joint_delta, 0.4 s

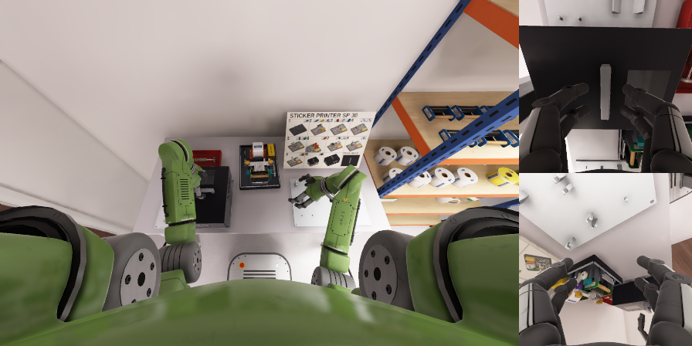R joints 16 -30 38 105 161 131 -25, 400 -171 138, 23 41 -88, -87 50 0, 92, tips 18 -54 146, 18 54 147, -18 54 147, -18 -54 147. L joints 10 -34 72 72 126 140 -64, 413 256 147, 0 0 -100, 100 0 0, 48, tips 18 32 147, 18 -32 147, -18 -32 146, -18 32 147. Torso joints 847. Base. Head 0 60. Camera 98 0 827, 50 0 -87, 0 -100 0

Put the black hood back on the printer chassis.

R500500500500500500500501t500500500i500500500m500500500r500500500 L500504489502507491506499i500500500m500500500r500500500 B500500500
